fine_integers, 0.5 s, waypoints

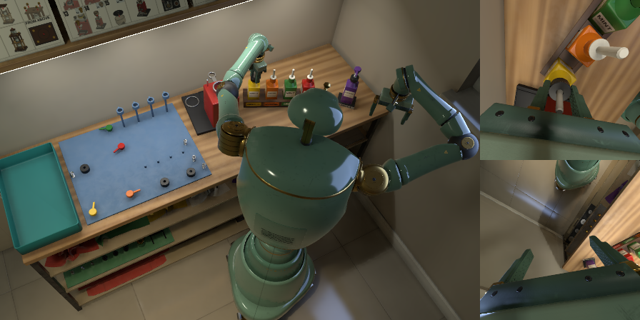R 397 -261 1186, 0 0 -100, 0 100 0, 110. L 618 326 966, 0 0 -100, -68 -74 0, 37. Base. Camera -797 -26 2451, 53 15 -83, 33 -94 4
39718,-26075,118569,1,31411,-35,11000,61817,32595,96560,29248,-11383,44,3747,0,0,0

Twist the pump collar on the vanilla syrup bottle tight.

39668,-26041,118552,8,31415,12,11000,61760,32614,96600,28764,-12559,33,3114,12,-13,-1
